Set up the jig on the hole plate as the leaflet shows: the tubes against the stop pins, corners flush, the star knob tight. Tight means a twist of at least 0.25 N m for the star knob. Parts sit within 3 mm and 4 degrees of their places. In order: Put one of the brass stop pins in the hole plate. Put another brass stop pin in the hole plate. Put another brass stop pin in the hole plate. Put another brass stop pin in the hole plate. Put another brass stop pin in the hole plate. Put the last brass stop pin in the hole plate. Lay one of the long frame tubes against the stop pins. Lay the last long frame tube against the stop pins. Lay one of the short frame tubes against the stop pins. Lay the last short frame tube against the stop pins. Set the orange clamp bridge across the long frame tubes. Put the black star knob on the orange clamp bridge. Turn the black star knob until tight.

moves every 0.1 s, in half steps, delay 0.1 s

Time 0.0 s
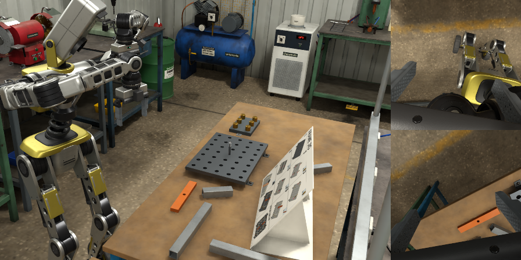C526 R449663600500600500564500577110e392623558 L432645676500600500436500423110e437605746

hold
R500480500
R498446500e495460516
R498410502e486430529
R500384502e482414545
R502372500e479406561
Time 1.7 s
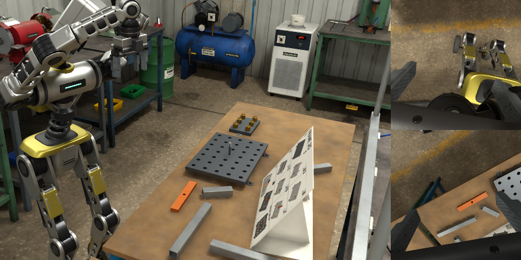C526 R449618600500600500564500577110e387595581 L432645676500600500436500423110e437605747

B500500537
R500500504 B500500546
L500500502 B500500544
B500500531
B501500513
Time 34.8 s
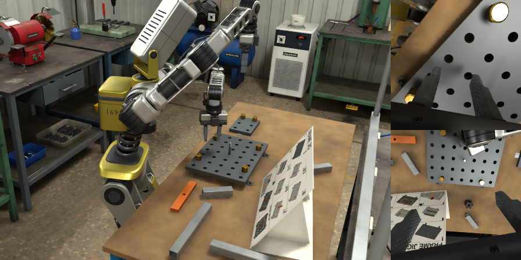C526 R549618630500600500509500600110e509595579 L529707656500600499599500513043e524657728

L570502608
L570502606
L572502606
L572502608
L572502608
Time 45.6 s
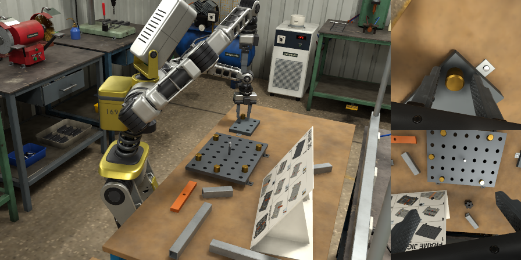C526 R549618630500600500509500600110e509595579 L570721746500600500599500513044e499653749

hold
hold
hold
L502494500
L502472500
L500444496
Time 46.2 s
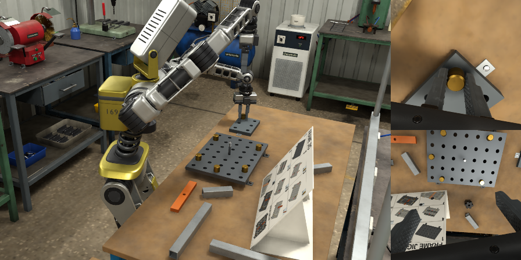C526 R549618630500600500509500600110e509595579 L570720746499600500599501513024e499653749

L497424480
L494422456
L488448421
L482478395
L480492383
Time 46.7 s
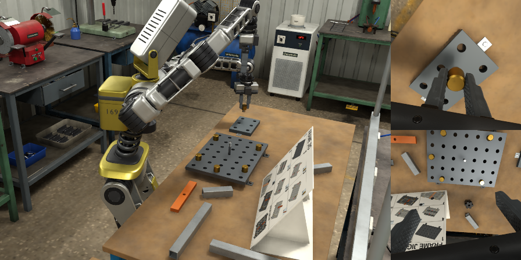C526 R549618630500600500509500600110e509595579 L568704733500600500599500513024e498650750

L483494379e527496487
L483496377
L483496379
L480496381
L480498383
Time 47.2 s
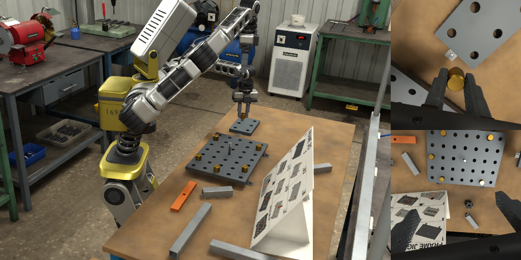C526 R549618630500600500509500600110e509595579 L563703700500600500599500513024e508650744

L482510391
L485522407
L491538441
L499546478
L500532496
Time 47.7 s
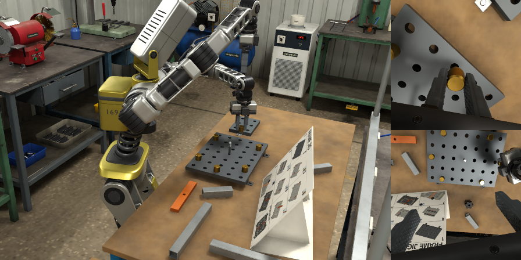C526 R549618630500600500509500600110e509595579 L559709677500600500599500513024e517655736

hold
hold
hold
hold
L500504498
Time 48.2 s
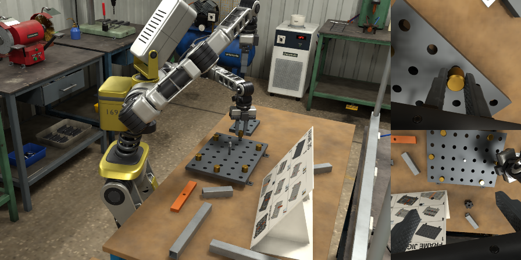C526 R549618630500600500509500600110e509595579 L559712677500600500599500513024e517655736

L500510496
L500516498
L500518500
L500512500
hold
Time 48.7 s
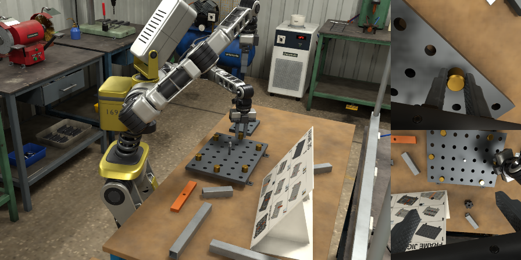C526 R549618630500600500509500600110e509595579 L559715677500600500599500513024e517657735

hold
hold
L500506500
L500512500500500500516
L500510500
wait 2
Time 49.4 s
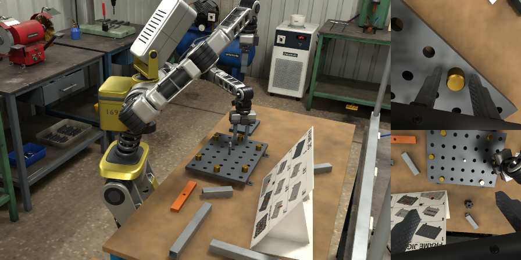C526 R549618630500600500509500600110e509595579 L559717677500600500599500513040e517657735

R498504498500502500496 L500496500
R493520482500512500500e492488464 L500468502
R486542461500526500493e488484429 L501438510
R477566439500542500500e487492401 L504416536
R472584426500550500492e486502389 L507412564
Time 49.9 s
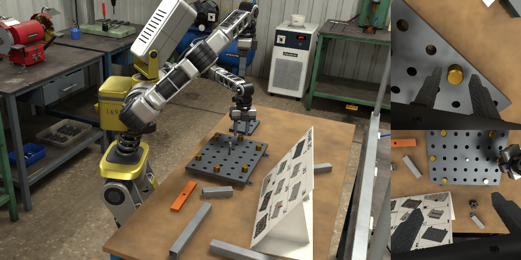C526 R547625625500600500523500597099e507593565 L560708678500600500599500513040e516653737

R468590420500554500500e480508391 L506428568
R466590420500556502493e473512400 L503452554
R468590420500556502500e469514412 L502476530
R468590420500554500493e468516420
R470590420500554500500e466520424
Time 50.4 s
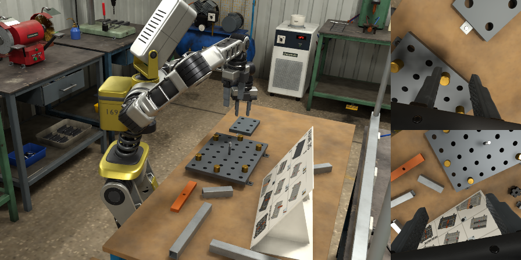C526 R539649603500600500568500573077e500596539 L561694692500600500599500513040e510648742

R470588418500556502492e466524430
R470588420500556502500e466528434
R470588422500556500493e463530438
R470590420498554500500e465542436
R468590420498554500493e472574426
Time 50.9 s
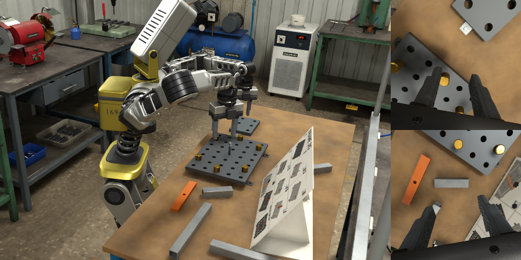C526 R530674581500600500596500529062e490605521 L561694692500600500599500513040e510649742

R468590422500556500500e470604418 L500500500
R470588420500556500493e458610424
R470588422500554500500e445602439
R470586426498552500496e437596450
R473570438498542500500e444576469
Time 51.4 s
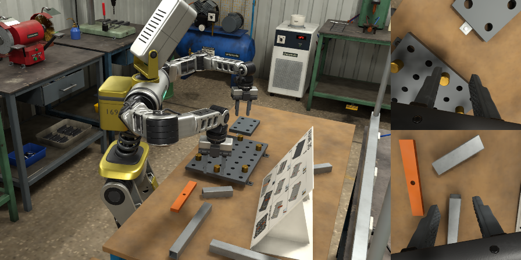C526 R522699560500600501598500478044e477633502 L561694692500600500599500513040e510649742

R482550455498530500500e457552482
R491526475500516500500
R498508492500506500500
hold
hold
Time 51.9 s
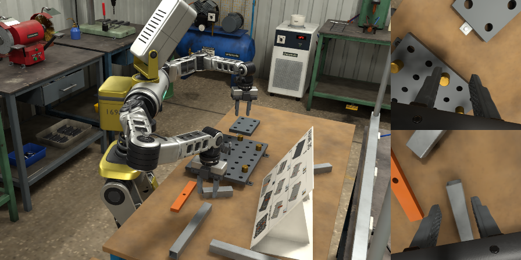C526 R519708552500600500591500459044e471640499 L561694692500600500599500513040e510648742

R489508475
R475520447
R462530418
R457536404
R457546408
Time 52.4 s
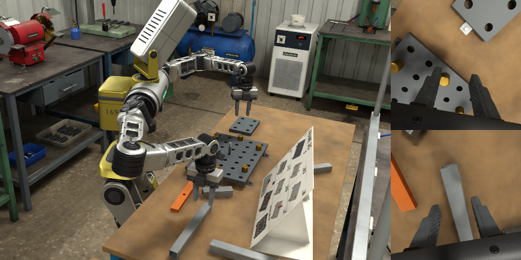C526 R513712538500600500591500459044e451648498 L561694692500600500599500513040e510648742

R462552422
R479552451
R493548480
R500528496
R500510502
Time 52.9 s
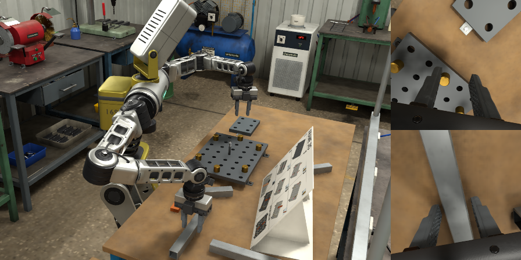C526 R506726524500600500592500460044e442651499 L561694692500600500599500513040e510648742

hold
hold
R500498500500500500471
hold
R500500500
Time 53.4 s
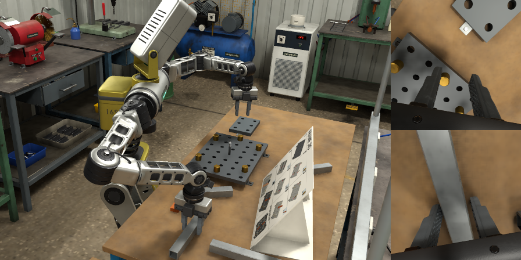C526 R506726525500600500591500460030e442651499 L561694692500600500599500513040e510648742

hold
R500494500
R502470500
R506442508
R520434541
R536438576
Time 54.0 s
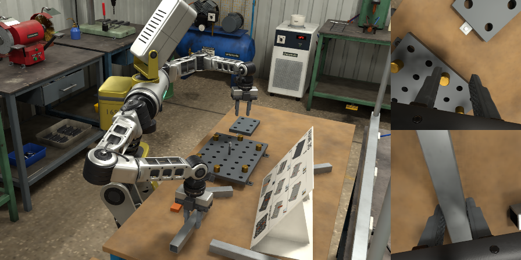C526 R508717528500600500591500459030e443651499 L561694692500600500599500513040e510648742

R551456599
R556476609
R556488613
R556488613
R556486613e637462552
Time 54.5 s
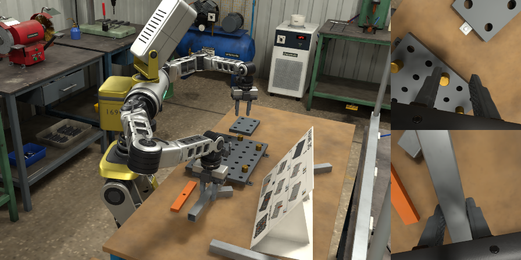C526 R523711557500600499591500459030e479641501 L561694692500600500599500513040e510648742

R556486613
R556484613
R556486613
R556486613
R558486611e583490599
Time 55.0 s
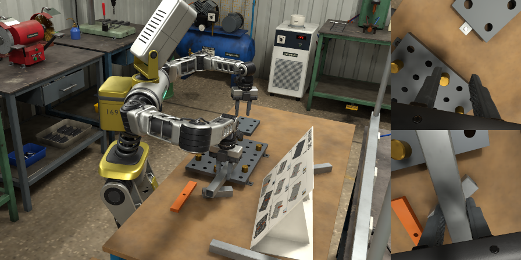C526 R537708587499600499591500459030e511635523 L561694692500600500599500513040e510649742

R558486611e571492600
R558484611e560498603
R558484611502498498500e552504609
R558486613e542504612
R558486611e532506614
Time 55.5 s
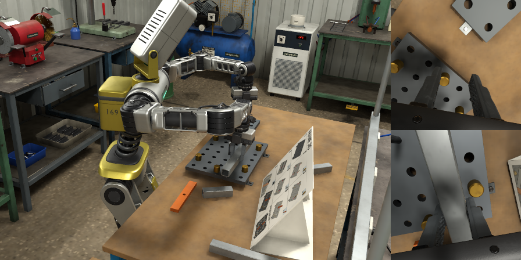C526 R552705617499600500592500460030e527635552 L561694692500600500599500513040e510648742

R554488605e522508613
R540506576
R524524541
R513522515
R508506502500500500500
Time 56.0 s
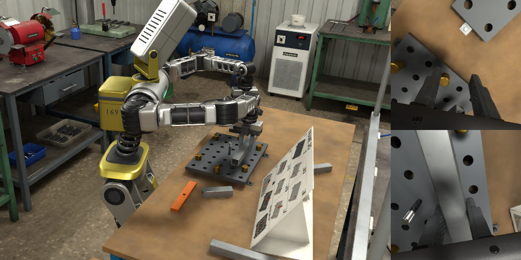C526 R561709635500600500592500460030e530640571 L561694692500600500599500513040e510649742

hold
hold
R500506498
R500518498
R500528498
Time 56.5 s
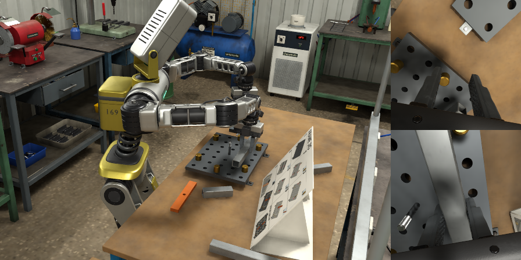C526 R561711635499600500592501460030e530641572 L561694692500600500599500513040e510649742

R500530500
R502522498
R506512498
R504506498
R502504498
